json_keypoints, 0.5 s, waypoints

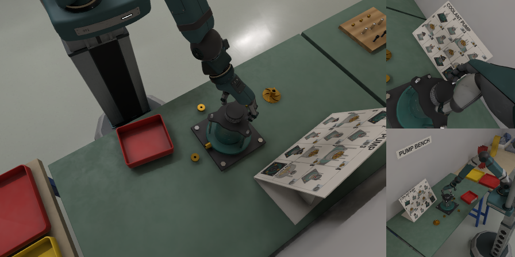R 562 271 195, -1 0 -100, 89 45 0, 69, tips 15 5 124, 24 89 125, 6 89 125. Base. Camera 841 -34 837, -39 22 -89, 48 88 0
{"arm": {"points": [562.3, 271.1, 314.6, 521.9, 251.4, 194.8, 601.5, 291.3, 194.4], "thumb": [15.0, 4.7, 124.4], "index": [24.2, 88.6, 125.3], "middle": [6.3, 89.1, 124.8]}, "base": [0.0, 0.0, 0.000]}

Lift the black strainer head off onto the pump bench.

{"arm": {"points": [562.5, 269.6, 293.4, 522.9, 250.1, 173.6, 601.2, 289.5, 173.3], "thumb": [15.0, 7.3, 124.4], "index": [24.2, 86.1, 125.3], "middle": [6.3, 86.5, 124.8]}, "base": [0.2, 0.0, 0.000]}
